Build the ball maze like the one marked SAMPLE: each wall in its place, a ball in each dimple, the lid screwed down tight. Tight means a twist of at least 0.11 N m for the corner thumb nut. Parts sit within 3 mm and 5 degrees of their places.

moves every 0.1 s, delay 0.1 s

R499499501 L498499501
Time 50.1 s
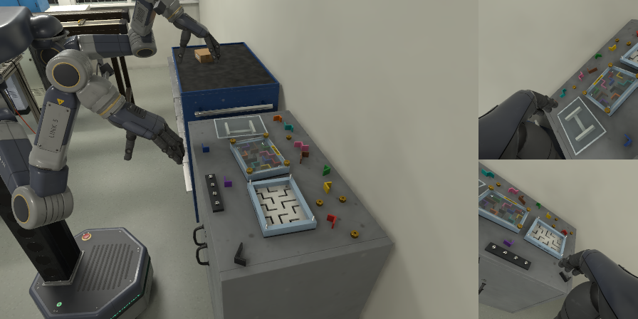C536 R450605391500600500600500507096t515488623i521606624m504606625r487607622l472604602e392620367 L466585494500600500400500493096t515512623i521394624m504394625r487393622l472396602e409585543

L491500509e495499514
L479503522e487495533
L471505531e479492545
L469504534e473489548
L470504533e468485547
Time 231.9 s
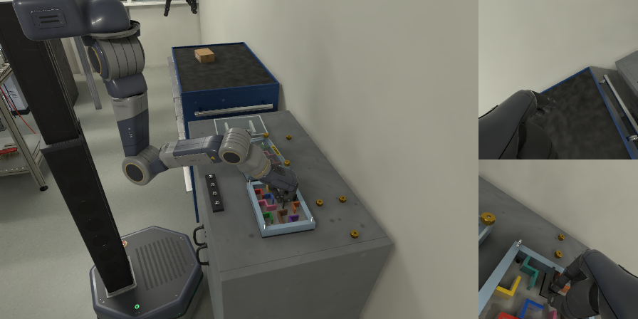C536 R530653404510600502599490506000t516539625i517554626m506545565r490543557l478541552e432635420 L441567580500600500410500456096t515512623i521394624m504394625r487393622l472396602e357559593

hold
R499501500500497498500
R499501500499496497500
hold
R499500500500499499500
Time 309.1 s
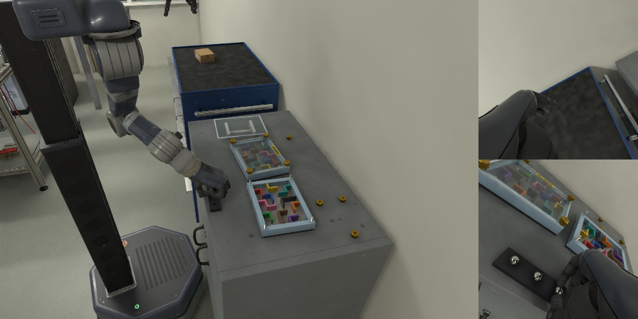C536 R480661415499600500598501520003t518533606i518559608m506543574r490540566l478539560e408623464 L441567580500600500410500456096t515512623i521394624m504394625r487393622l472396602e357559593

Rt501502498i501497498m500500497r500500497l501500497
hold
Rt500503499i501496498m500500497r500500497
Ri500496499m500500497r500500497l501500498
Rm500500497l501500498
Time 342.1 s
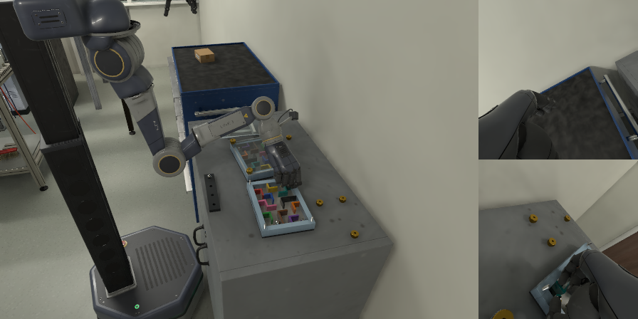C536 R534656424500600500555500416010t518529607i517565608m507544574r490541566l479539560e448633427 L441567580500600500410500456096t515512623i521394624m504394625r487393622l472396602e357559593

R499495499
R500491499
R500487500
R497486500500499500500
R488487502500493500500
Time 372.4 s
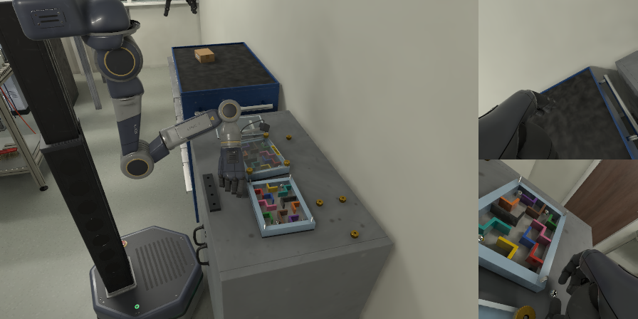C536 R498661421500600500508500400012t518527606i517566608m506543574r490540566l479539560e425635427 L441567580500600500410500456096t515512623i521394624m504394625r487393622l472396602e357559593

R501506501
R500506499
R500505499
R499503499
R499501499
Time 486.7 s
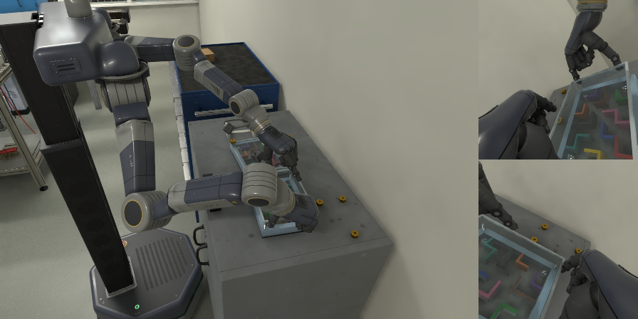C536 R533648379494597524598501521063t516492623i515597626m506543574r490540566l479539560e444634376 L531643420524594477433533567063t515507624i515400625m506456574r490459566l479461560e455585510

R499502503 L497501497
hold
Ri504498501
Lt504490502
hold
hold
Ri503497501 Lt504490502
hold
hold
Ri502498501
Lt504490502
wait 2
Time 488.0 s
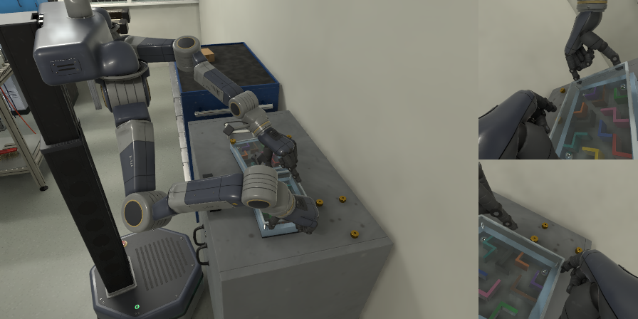C536 R533649379494597524598501521063t516492623i516597626m506543574r490540566l479539560e444635376 L531644420524594477433533567064t515507624i515400625m506456574r490459566l479461560e455586510

Ri502499500
hold
Ri502500500
Lt504491502
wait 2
Lt503490502
L497499497
hold
Lt504491502
hold
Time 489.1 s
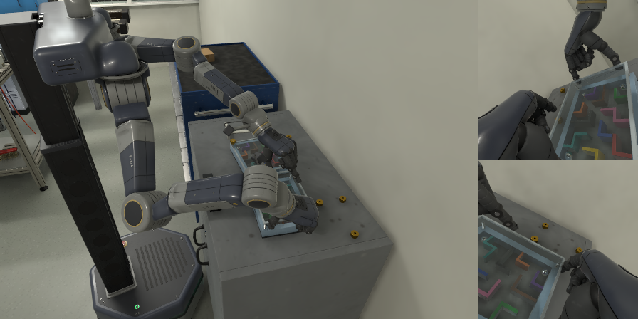C536 R533649379494597524598501521063t516492623i516597625m506543574r490540566l479539560e444635376 L531645420524594477433533567064t515508624i515400625m506456574r490459566l479461560e455586510

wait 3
Ri503499500
Lt505491502
hold
hold
Ri502498501
Ri502497501
hold
hold
Ri502497501
hold
R498500503
Ri503497501
R497500503 L497499497499500501500
R497501503500500501500 L497500497
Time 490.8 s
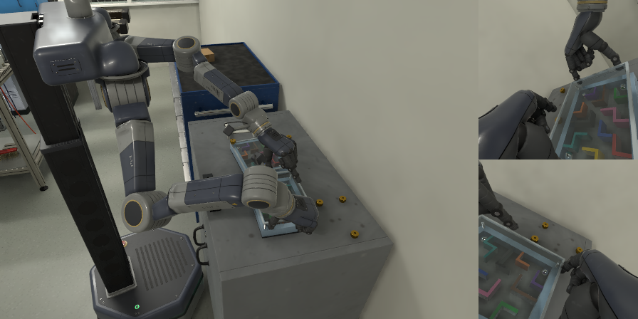C536 R533650379494597524598500521063t517492623i515596626m506543574r490540566l479539560e444635376 L531645420523595477433533567065t515508624i515400625m506456574r490459566l479461560e455586510

R498502503 L497501497
L498500498498500500500
R498501504i503498501 L498500498
R498502504 L498500498499500500500
L497500497
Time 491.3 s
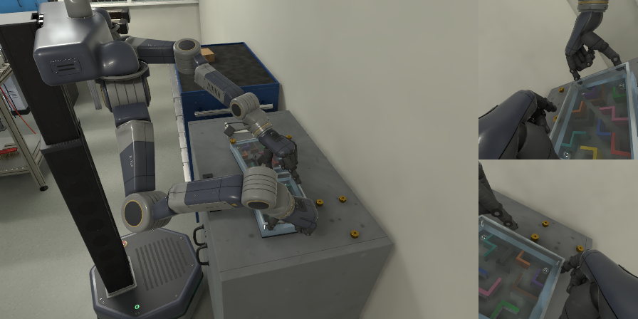C536 R533651379494597523598501520063t517492623i515596626m506543574r490540566l479539560e444635377 L531646420522595476433533567065t515508624i515400625m506456574r490459566l479461560e455588510

R498501503i503498500 L496501497
R498501503i503499500 L497501497
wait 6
Ri502498501
hold
hold
hold
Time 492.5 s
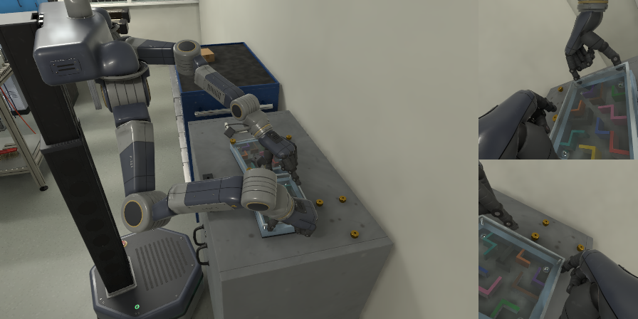C536 R532652379494597523598502520063t517492623i515596626m506543574r490540566l479539560e444636377 L531647420522595476433533567065t515508624i515400625m506456574r490459566l479461560e455589509

hold
hold
hold
Ri503499500 Lt505491502
hold
hold
Ri503499501
hold
Ri503498501
hold
hold
hold
hold
Ri503499500
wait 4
Ri503498501
hold
hold
Ri502497501
hold
hold
Ri503497501
Ri503498501
R499500503 L497499498
hold
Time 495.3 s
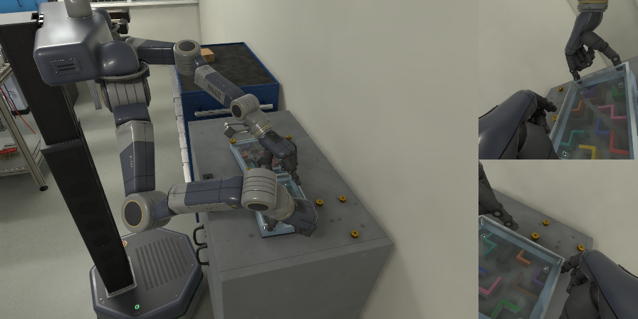C536 R532652379494597523598502520063t517492623i515596626m506543574r490540566l479539560e444636377 L531647420522595476433533567065t515508624i515400625m506456574r490459566l479461560e455589510

R499501503i503498500 L497499498
R499501502i503499500 L497499499
Lt504491502
R498501502
Ri502499501 L497500498t503492502
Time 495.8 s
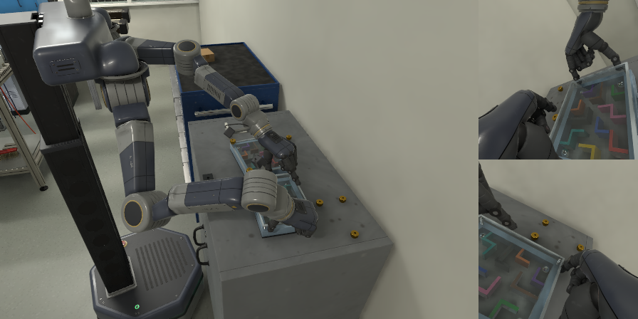C536 R533652379494597524598501520063t517492623i516596626m506543574r490540566l479539560e444636377 L531647420522594476433533567064t516507624i515400625m506456574r490459566l479461560e455589510

R499501502i501499501
R499502502 L497499499
R499502501 L497499499t503493502
Ri501499500 L498499499
Ri501500500 L498500499t502494501
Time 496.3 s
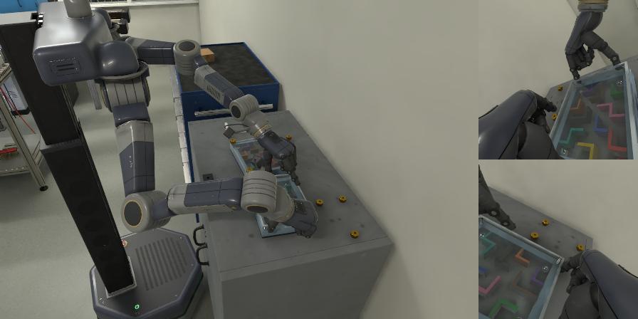C536 R533652379494597524598501521063t517492623i517597626m506543574r490540566l479539560e444636377 L531647420522594476433533567063t516506625i515400625m506456574r490459566l479461560e455589510

Ri500501499
R498500501 L497499499
L497499499t502495501
R499500501
L497499500t501496501
Ri501499501 Lt501497501
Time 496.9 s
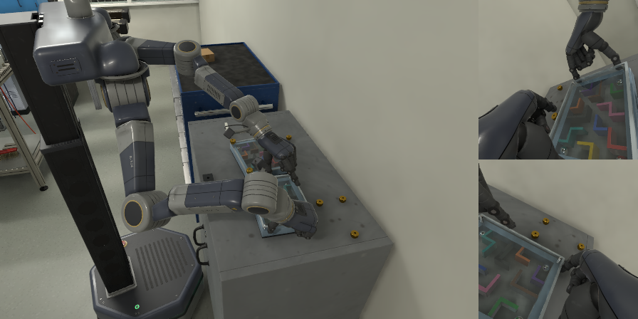C536 R533653379494597524598501521063t518492623i516598625m506543574r490540566l479539560e444636377 L531648421522594476433533567061t516505625i515400625m506456574r490459566l479461560e455589510

R499500500
Ri501498501 L498500500t501498500
hold
R498499500t498498500i500499500 Lt501499500
R498500500 L497499501
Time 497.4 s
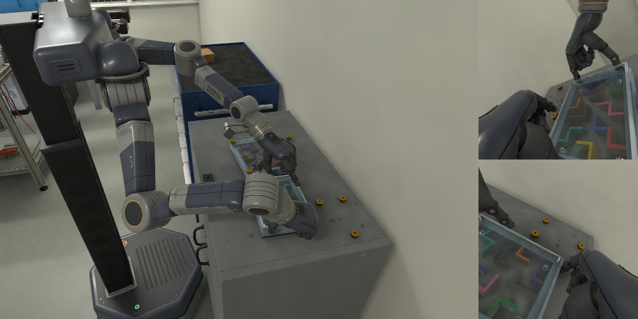C536 R533653378493597524598501521063t518492623i516597626m506543574r490540566l479539560e444636377 L531648421522594476433533567062t515505625i515400625m506456574r490459566l479461560e455589510

Rt498498500i500501499
Rt498498500 L498500501t502499500
Lt501500500
R499500499t499499500i500501500 Lt501500500
Ri500500501 L497499502t501500500
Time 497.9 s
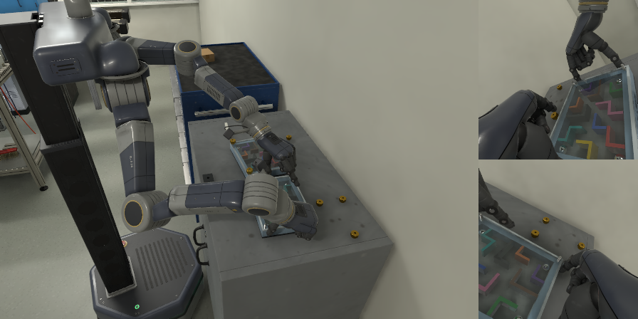C536 R533654378493597524598502521067t515488623i516597625m506543574r490540566l479539560e444636377 L531649421522594476433533567062t515506624i515400625m506456574r490459566l479461560e455589511

R499499499i499505499
R499499498i499507498 L498499503
R499499498i500507498 Lt499501500
R499499499 L497499502
Lt499501500
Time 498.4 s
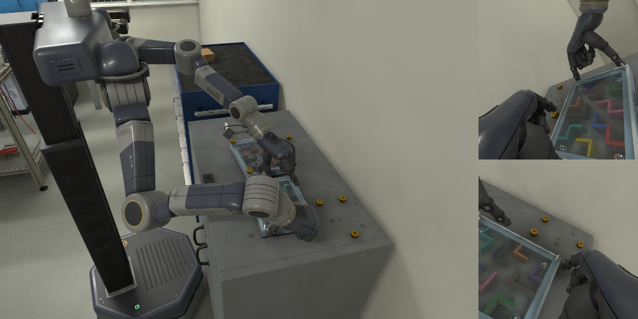C536 R533654377493597524598502521071t515488623i515605624m506543574r490540566l479539560e444636377 L530649421522594476433533566063t516506624i515400625m506456574r490459566l479461560e455589512

L498498502
hold
hold
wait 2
L497499501
hold
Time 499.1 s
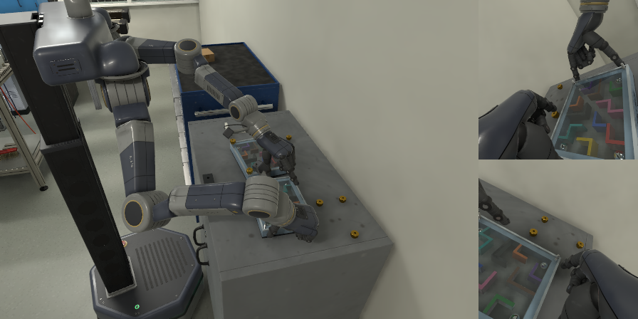C536 R533654377493597524598502521071t515488623i515606624m506543574r490540566l479539560e444636377 L530649422522594476433533566064t515507624i515400625m506456574r490459566l479461560e455589512

L497499501
hold
hold
hold
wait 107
R498497500 L498497501e500496497
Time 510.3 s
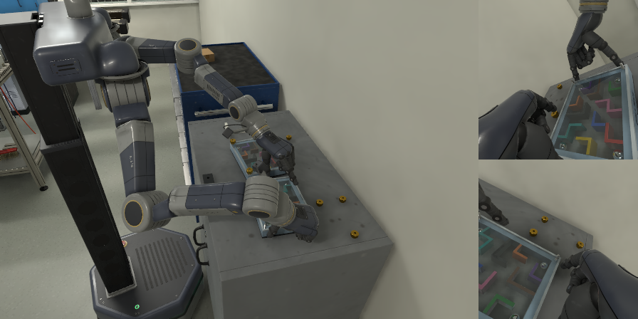C536 R533654377493597524598502521071t515488623i515606624m506543574r490540566l479539560e444636377 L530649422522594476433533566064t515507624i515400625m506456574r490459566l479461560e456588512

R498491500e501490499 L498491501e500491497
R499483500e501483499 L498483500e500485498
R499476500e502478498 L498477501e500480499
R498472501e502477498 L498472501e500477500
R498476501e502478499 L498475501e500480499
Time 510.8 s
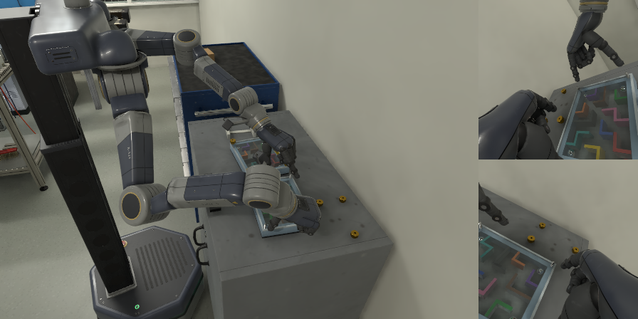C536 R533646377493597524598501521071t515488623i515606624m506543574r490540566l479539560e444629377 L530641422522594476433533566064t515507624i515400625m506456574r490459566l479461560e456581512

R499479501e501479500 L498478500e500482498
R499479501e501479500 L498479500e500482498
R499479500e501479500 L498479500e500481499
R499481500e501480500 L497481501e500482499
R498485501e500482502 L497485501e499485498
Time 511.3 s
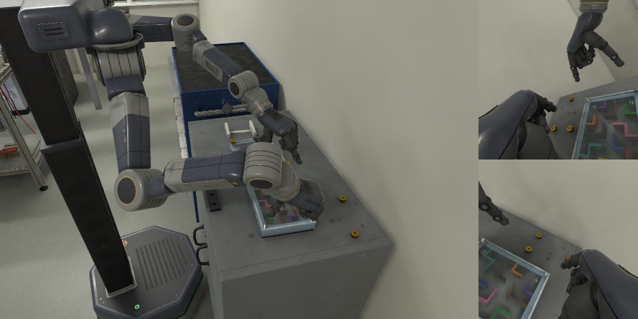C536 R533634377493597524598501521071t515488623i515606624m506543574r490540566l479539560e444618376 L530629422522594476433533566064t515507624i515400625m506456574r490459566l479461560e456569512

R498492501e500489502 L498492501
hold
hold
hold
hold
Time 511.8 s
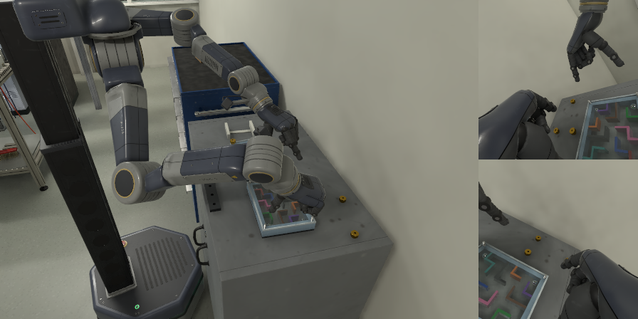C536 R533632377493597524598502521071t515488623i515606624m506543574r490540566l479539560e444613377 L530626422522594476433533566064t515507624i515400625m506456574r490459566l479461560e456565512

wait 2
Ri501500500m500500505
Ri504500500m499504523
Ri507500500m498527543
Ri507501500m500551543
Rm501557525
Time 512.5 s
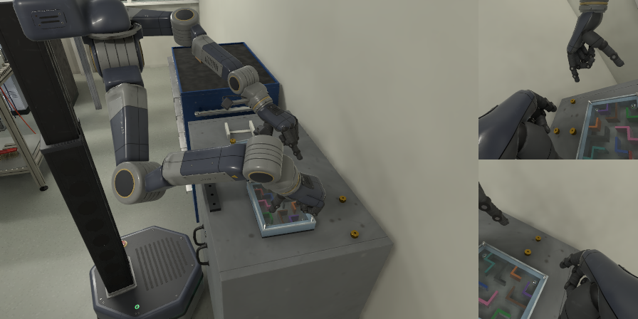C536 R533631377493597524598502521078t515488623i521605624m504557610r490540566l479539560e444613377 L530626422522594476433533566064t515507624i515400625m506456574r490459566l479461560e456565512

Rm502533506
Rm501517500
hold
hold
Rm500501500
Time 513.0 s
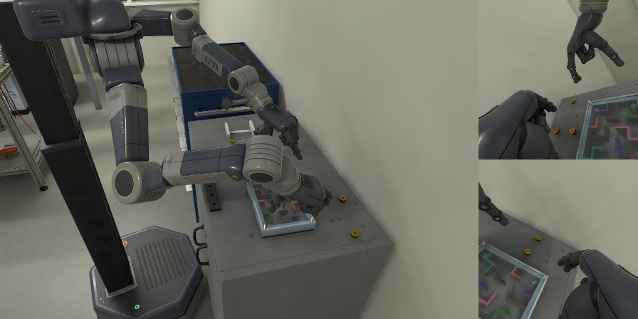C536 R533631377493597524598502521096t515488623i524606624m506607625r490540566l479539560e444613377 L530626422522594476433533566064t515507624i515400625m506456574r490459566l479461560e456565512

hold
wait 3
R500499500t500503502i500496502m500496500 L491494510500498500500t500501500i500499500
R502499500499501500500t500507502i500492502 L485489520500496501500t500503499i500497499
R504499501499502500500m500495500 L483487528501494502500e500465523
R506499502499503499500t500506501i500494500m500495500 L481488531501494502500t500503499i500496499e498471526
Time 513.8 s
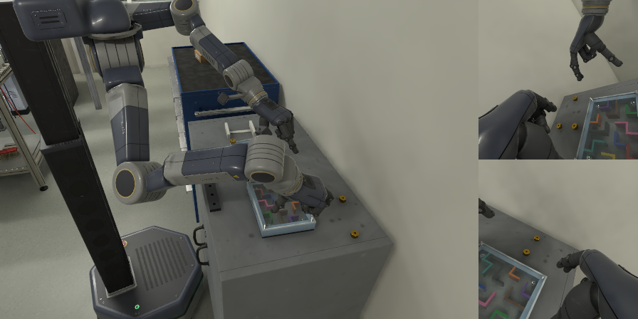C536 R534632377493597523598502520092t515493624i524599626m506602625r490540566l479539560e445612377 L526623429522595477429532563066t515509624i515399625m506456574r490459566l479461560e456554519

R508499502498504499500i500496500m500495500 L479486534500493502500e496476532
R511499502497504500500t500506500i500496500m500495500 L477485537500492503500t500502500e495480536
R513500502497505500500t500507500i500496500m500495500 L474482541501491504500t500502500i500498500e491480540
R515501501497506500500t500506499i500496500m500492500 L472480545501490504500e487478540
R516502502497506499500t500505499i500496500m500495500 L471482546501490503500e484477539
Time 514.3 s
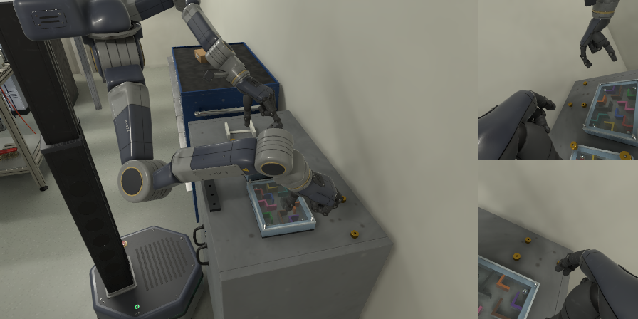C536 R541632377495598520599502512076t515502625i524593626m506595625r490540566l479539560e447612377 L515615448521596481420528553071t515512623i515395624m506456574r490459566l479461560e453544535

R517502502496506499500i500496500m500495500 L471482545501491503500e481477536
R518505502496507500500i500496500m500495500 L471484545501491504500e479485538
R520505501496508500500t500506500i500493500m500491500 L472485545501490504500e477493540
R521506502496508499500t500508500i500496500m500495500 L474484545501490504500e476499540
R521507503496507499500t500506500i500493500m500495500 L475485544501491504500e474503539
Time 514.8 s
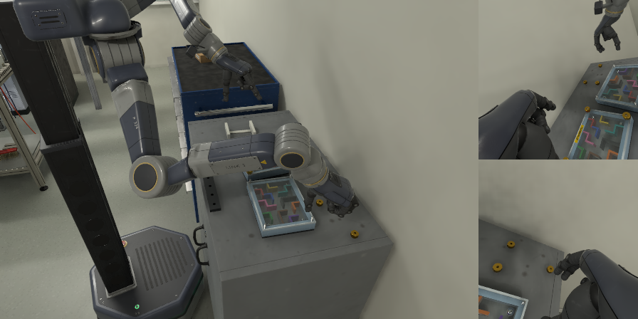C536 R552635378497599513600503499061t515509625i524585626m506584625r490540566l479539560e454610378 L501606473519597486410523538071t515512623i515396624m506456574r490459566l479461560e442535558

R520508502496507499500i500496500m500495500 L474485544501491504500e472507538
R520509502496508499500t500506500i500492500m500491500 L474485545501490504500e468504535
R520510502495508499500t500509500i500495500m500495500 L474486546501490503500e465505534
R520510502496507500500t500503500i500495500m500495500 L474487547501490503500e461504532
R520510502496506500500t500504500i500495500m500497500 L474487547501491504500e459511531
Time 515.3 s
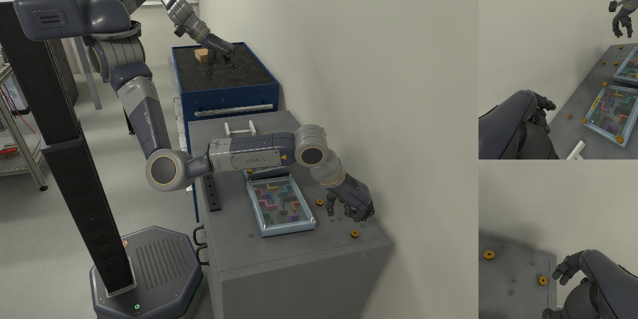C536 R564640378499600506599502485042t515519625i524576626m506576625r490540566l479539560e462608380 L487599498516598491404518521071t515512623i515396624m506456574r490459566l479461560e425537578

R519512502496506499500t500503499i500497499m500497499r500500499 L473488546501491504500e458521529
R517511502497506499500t500503500i500498500m500498500 L472488545501490504500e457525526
R514510502497506499500t500501500m500499500 L472489545501490504500e454521521
R508509501 L472490546501490504500e452521517
R502508500 L472491547501491504500e451522513
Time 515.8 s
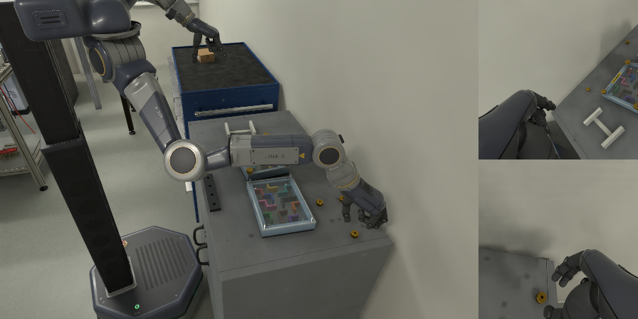C536 R574647379500600500597501474036t515522625i524573626m506572625r490540566l479539560e470605384 L473593523511599495401511503071t515512623i515396624m506456574r490459566l479461560e401546593

R498506499 L473492548501491504500e448516508
R497505500 L473493549501490503500e446509502
L472493548501490503500e446507497
R499500501 L472493547501490504500e449506494
L473495545501491504500e455507491
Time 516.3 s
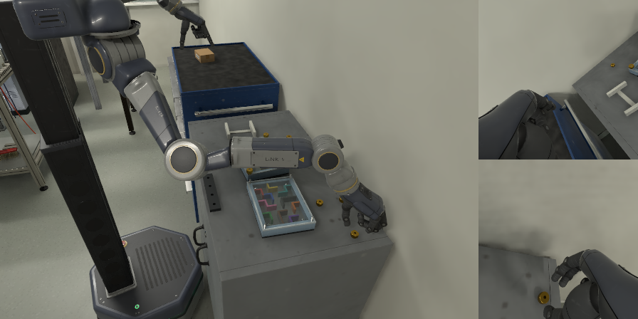C536 R574650379500600500596500474036t515521625i524573626m506572625r490540566l479539560e470606385 L457589552505600498402505482071t515512623i515396624m506456574r490459566l479461560e366554595

L475496542501492503500e460507489
L479497538500492503500e468506490
L482497534500493502500e477504490
Re501500500 L485497529501494502500
L487498524501495502500
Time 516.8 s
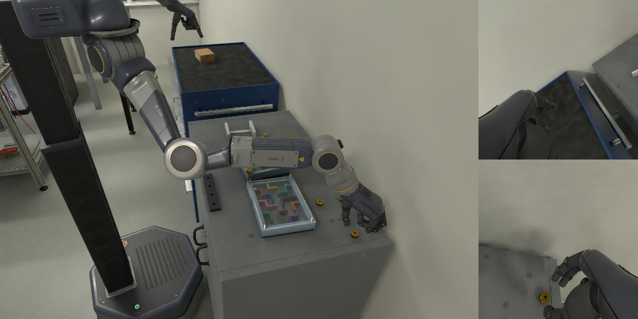C536 R574650379500600500597500474036t515521625i524573626m506572625r490540566l479539560e470605386 L446587572501600499405501469071t515512623i515396624m506456574r490459566l479461560e349558590

L492499514
hold
hold
hold
hold
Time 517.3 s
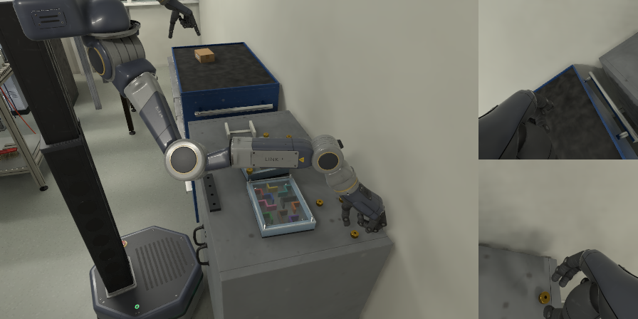C536 R574650379500600500596500474036t515521625i524573626m506572625r490540566l479539560e470605386 L444587576500600500406500467071t515512623i515396624m506456574r490459566l479461560e347559589

hold
L500499499
hold
L499500500
hold
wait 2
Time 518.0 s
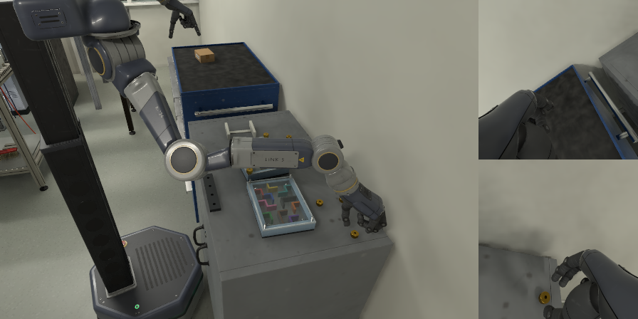C536 R574650379500600500596500474036t515521625i524573626m506572625r490540566l479539560e470605386 L444587576500600500406500467071t515512623i515396624m506456574r490459566l479461560e347559589

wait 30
R498505500500501500500
R497512501t500501500i500499500
R497514501t500505499i500497499m500498499l500500499
R498512500t500504500i500496500m500497500l501500500
R498509500t500503500i500498500m500499500l501500500
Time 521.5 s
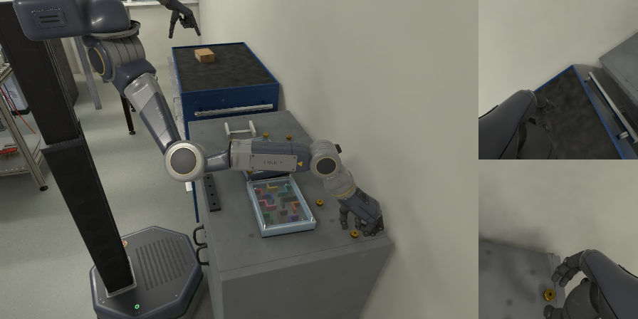C536 R573655379500600500596500473032t515524624i524571625m506571625r490540566l479539559e470607387 L444587576500600500406500467071t515512623i515396624m506456574r490459566l479461560e347559589

R499507500t501507499i500496500m500497500r500501498l500500499
R499504500t500501500i500499500m500499500r500500501l499500500
R499502501t500499500m500499500l500500501
Rl500500501
R499499500
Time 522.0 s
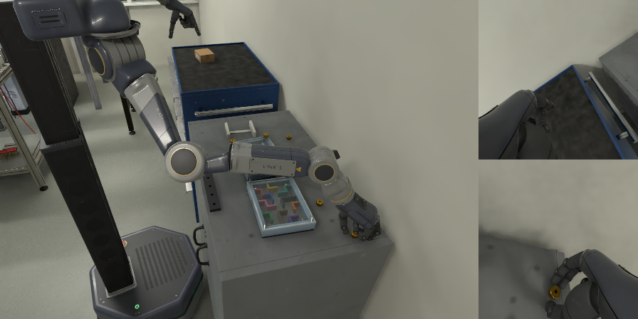C536 R573658379500600500596500473026t515527624i524568625m506569625r490540566l479539559e470608388 L444587576500600500406500467071t515512623i515396624m506456574r490459566l479461560e347559589

Rt500499500
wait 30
Rt500505500i500495500m500496500
hold
Ri500495500m500496500
Rt500504500i500494500m500496500
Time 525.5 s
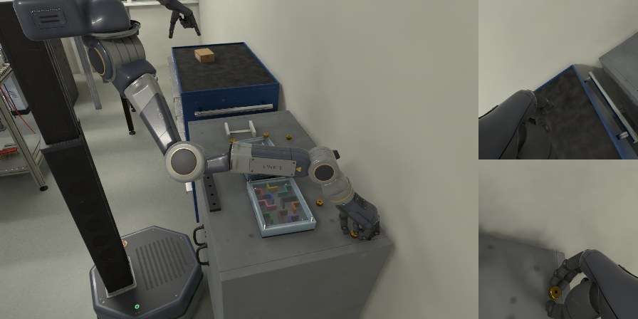C536 R573658379500600500596500473020t515530624i524564626m506565625r490540566l479539560e470608388 L444587576500600500406500467071t515512623i515396624m506456574r490459566l479461560e347559589

Rm500496500
Rt500504500i500494500m500496500
Rt500499500i500499499m500498500
Rt500505498i499497498m500499499r500500499l500500499
Rt501511496i499495498m500497498r500500497l501500498
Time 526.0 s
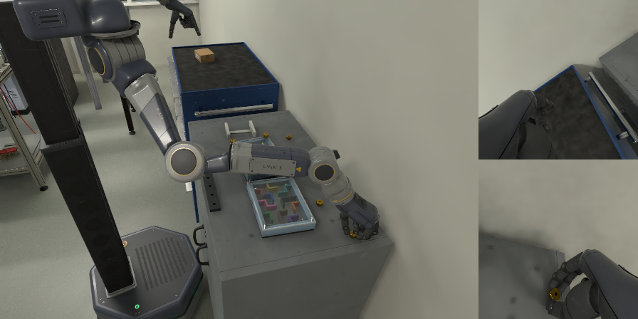C536 R573658379500600500596500473015t515530625i524559626m506561625r490540566l479539560e470608388 L444587576500600500406500467071t515512623i515396624m506456574r490459566l479461560e347559589

Rt501516495i499493498m500495497l501500497
Rt501514496m500494498r500500497
Rt501512497r500500497l501500497
Rr500500497
Rm500493497r500500497l500500498
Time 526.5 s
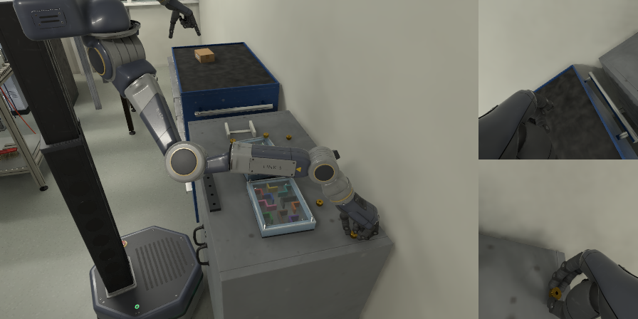C536 R573658379500600500596500473011t515534624i524558625m506562625r491540562l479539556e470608388 L444587576500600500406500467071t515512623i515396624m506456574r490459566l479461560e347559589

Rt502508498i499496499m500495498r500500497l500500498
Rl500500498
Rr499501498l500501498
Rm500496498r499501498
hold
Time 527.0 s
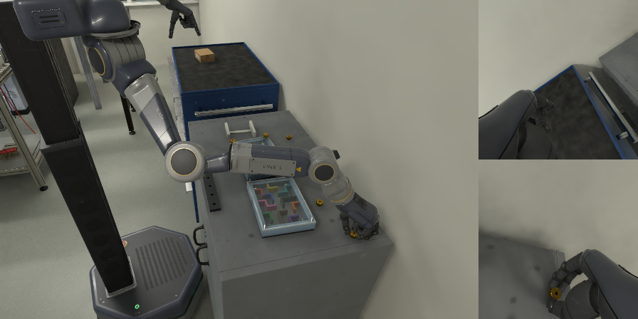C536 R573658379500600500596500473012t516533624i524559626m506562625r490540558l479540553e470608388 L444587576500600500406500467071t515512623i515396624m506456574r490459566l479461560e347559589

hold
Rr500501499l500501499
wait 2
R499497500r500502499l500501499
R499495500
R499492500
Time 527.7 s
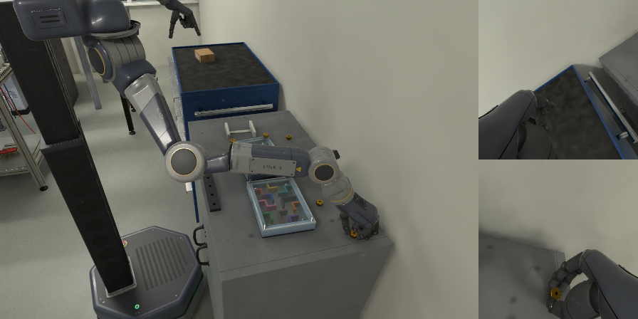C536 R573658379500600500596500473012t516533624i524559626m506562625r490542556l478542551e470608387 L444587576500600500406500467071t515512623i515396624m506456574r490459566l479461560e347559589

R499491500
R499488500
R498487500
R498491500
hold
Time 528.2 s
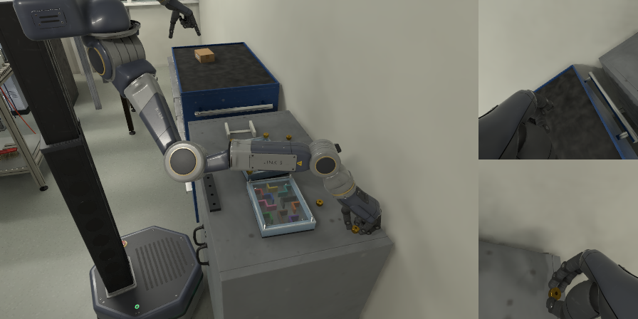C536 R573653379500600500596500473012t516533624i524559626m506562625r490543556l478542551e470607387 L444587576500600500406500467071t515512623i515396624m506456574r490459566l479461560e347559589

hold
hold
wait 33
Rt500508497i499495498m500496499
hold
hold
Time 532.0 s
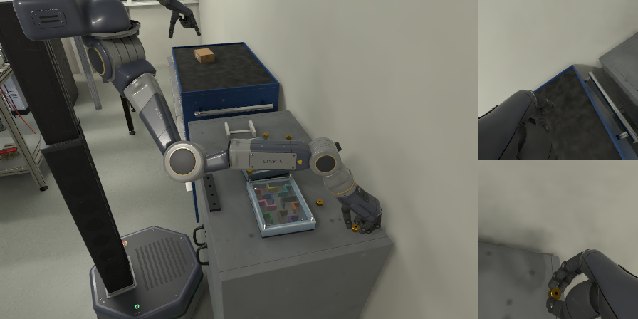C536 R573652379500600500596500473012t515533624i524558625m506562625r490543556l478542551e470607386 L444587576500600500406500467071t515512623i515396624m506456574r490459566l479461560e347559589

hold
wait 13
Rt502508498m500495498
hold
hold
hold
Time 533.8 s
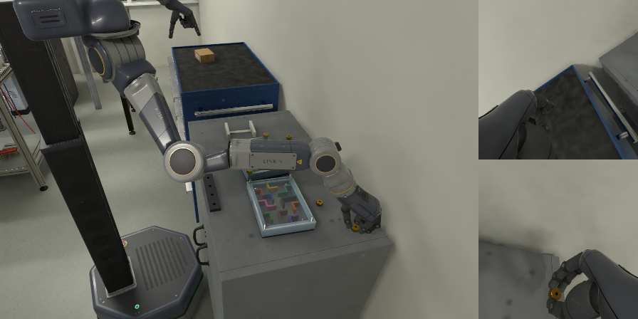C536 R573652379500600500596500473012t516533624i524558625m506561625r490543556l478542551e470607386 L444587576500600500406500467071t515512623i515396624m506456574r490459566l479461560e347559589

hold
Rt501510498
hold
Rt501510497
hold
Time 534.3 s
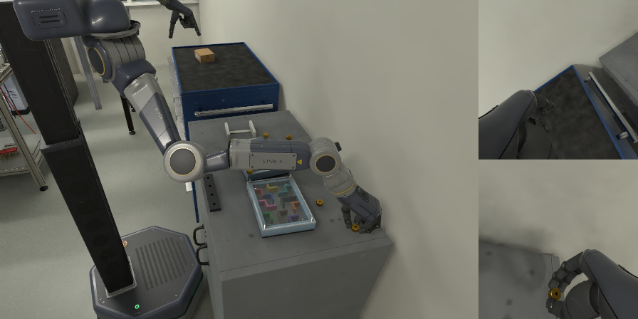C536 R573652379500600500596500473012t516533624i524558625m507561625r490543556l478542551e470607386 L444587576500600500406500467071t515512623i515396624m506456574r490459566l479461560e347559589

Rt501510497
hold
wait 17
Rm499495497
hold
hold
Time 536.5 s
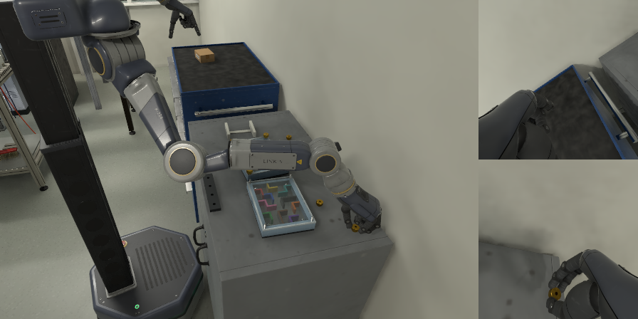C536 R573652379500600500596500473012t516533624i524558625m506561624r490543556l478542551e470607386 L444587576500600500406500467071t515512623i515396624m506456574r490459566l479461560e347559589

hold
Rt501508498i499496499m500496499
hold
hold
hold
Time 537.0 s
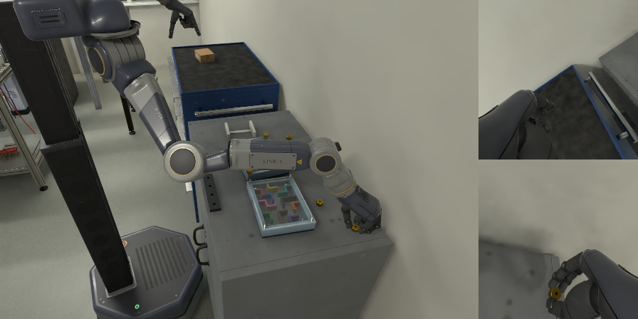C536 R573652379500600500596500473012t516533624i524558625m506561625r490543556l478542551e470607386 L444587576500600500406500467071t515512623i515396624m506456574r490459566l479461560e347559589

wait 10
Rt500509497
hold
hold
hold
hold
hold
hold
hold
hold
R497487499500498500500
